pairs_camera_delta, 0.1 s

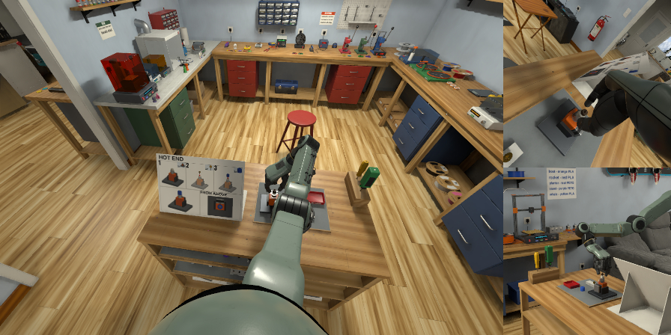R 109 102 919, 0 70 71, -98 12 -13, 17, tips 20 31 149, 20 81 150, 8 53 83, -13 49 76. Base. Camera 865, 0 -70 -71

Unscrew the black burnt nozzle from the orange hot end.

position x=+0 y=+0 z=+0 rotation rx=+0.0 ry=+1.4 rz=+1.4 grip=+1 thumb thumb_x=+0 thumb_y=+0 thumb_z=+0 index index_x=+0 index_y=+1 index_z=+0 middle middle_x=-1 middle_y=+0 middle_z=+6 ring ring_x=+0 ring_y=+0 ring_z=+3
